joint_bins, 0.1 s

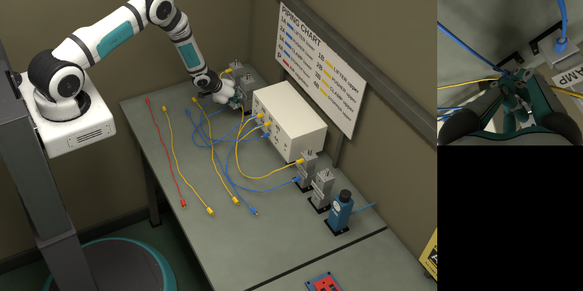R joints -16 72 87 35 -21 -18, 727 134 57, 63 -4 -77, 77 -4 64, 24, tips 0 32 90, 10 -3 146, -3 -11 124, 8 -14 107, -9 -4 145. Torso joints 940. Base. Camera -77 -1137 1398, 34 60 -73, 87 -49 0

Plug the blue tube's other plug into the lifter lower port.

128 128 128 128 128 128 49 128 128 128 128 128 128 128 128 128 128 128 128 128 128 128 128 128 128 128
